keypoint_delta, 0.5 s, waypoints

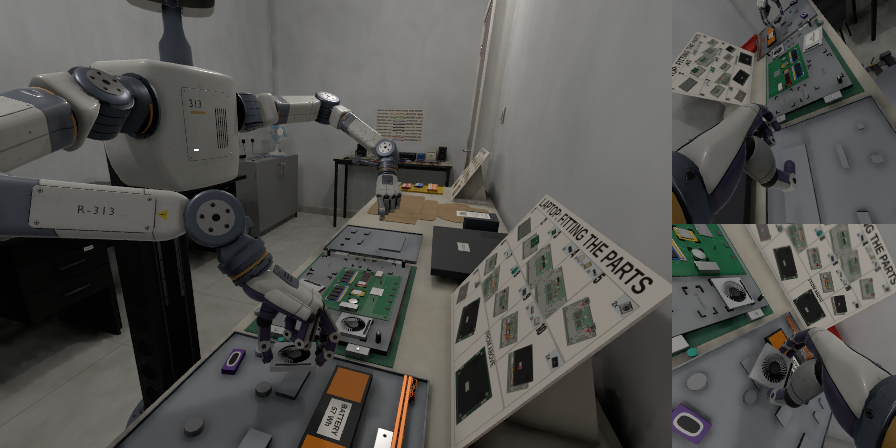R -51 321 393, -1 99 -13, 100 2 8, 59, tips 15 9 124, 24 83 126, 7 83 125, -10 43 56, -22 42 51. L 151 289 997, 0 100 0, 7 0 100, 34, tips 15 -13 109, 15 -80 110, 6 -44 75, -10 -40 66, -21 -39 60. Base. Camera 380, 1 30 95, 100 -3 0

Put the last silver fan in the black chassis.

R580500665527499481478502536t501514499i499493500m500493499r500500500l500500500 L500500500500500495500500504t500500500i500500499m500500500r500500500l500500501 B500500500
